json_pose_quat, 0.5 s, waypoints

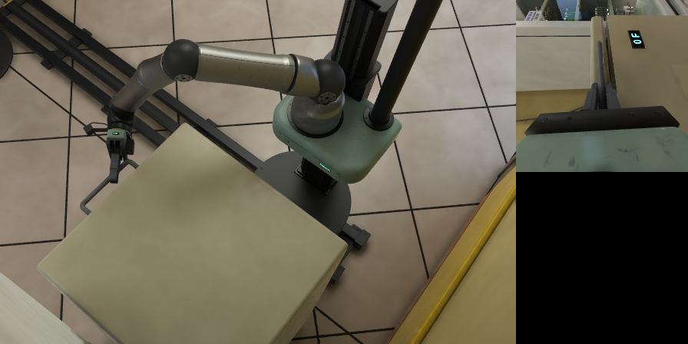R 553 -309 875, 79 61 -6, 0 -10 -99, 14. Camera 876 381 2284, -37 -25 -89, -62 78 4
{"arm": {"position": [0.553, -0.309, 0.875], "rotation": [0.603, -0.667, 0.293, -0.325], "gripper": 0.014}}

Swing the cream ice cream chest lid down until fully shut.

{"arm": {"position": [0.553, -0.310, 0.858], "rotation": [0.606, -0.664, 0.295, -0.323], "gripper": 0.010}}
